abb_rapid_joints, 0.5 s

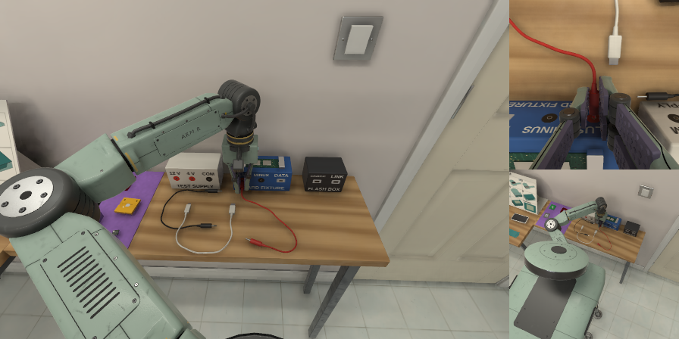R joints -58 99 81 106 -101 -96 -48, 700 35 58, -1 1 -100, 3 100 0, 10. Torso joints 578. Base. Head 0 41. Camera 240 0 516, 75 0 -66, 0 -100 0
MoveAbsJ [-58.0,99.3,81.2,106.1,-101.5,-96.3,-47.9], vmax, fine, tool0;
g_MoveTo 10.5;
Set_torso [578.1];
Set_base [0.0,0.0,0.0];
Set_head [0.0,41.3];

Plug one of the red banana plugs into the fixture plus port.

MoveAbsJ [-57.6,99.3,81.3,105.4,-101.2,-96.3,-47.5], vmax, fine, tool0;
g_MoveTo 0.0;
Set_base [0.0,0.1,0.0];
Set_head [-0.1,41.3];
